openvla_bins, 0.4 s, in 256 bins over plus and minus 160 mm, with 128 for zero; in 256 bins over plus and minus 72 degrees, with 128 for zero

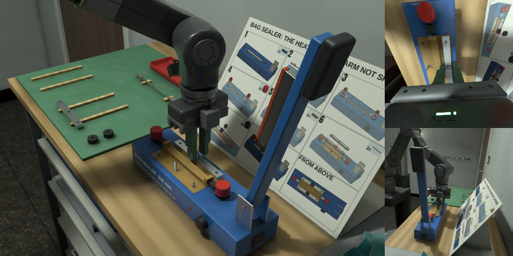R 11 45 820, 0 84 55, 79 -33 51, 18. Base. Camera 571, 1 -83 -55

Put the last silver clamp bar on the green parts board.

128 130 130 128 128 128 42 128 128 128
